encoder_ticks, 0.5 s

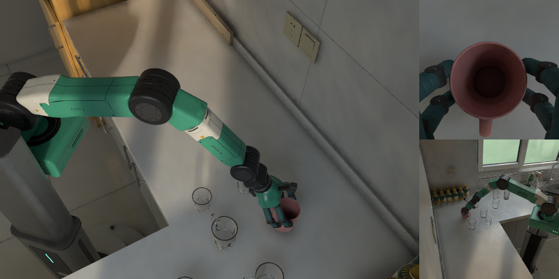R joints 87 68 72 -3 7 93, 102 -733 87, 3 -54 -84, -100 -5 0, 67, tips 18 -42 147, 18 41 147, -18 40 147, -18 -41 147. Torso joints 905. Camera -488 -673 1203, 57 17 -81, 28 -96 0
3033,2824,2863,2018,2131,3105,67,18,-42,147,18,41,147,-18,40,147,-18,-41,147,905

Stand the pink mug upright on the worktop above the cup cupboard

3033,2802,2883,2051,2127,3068,48,18,-25,144,18,14,141,-18,14,141,-18,-14,141,905
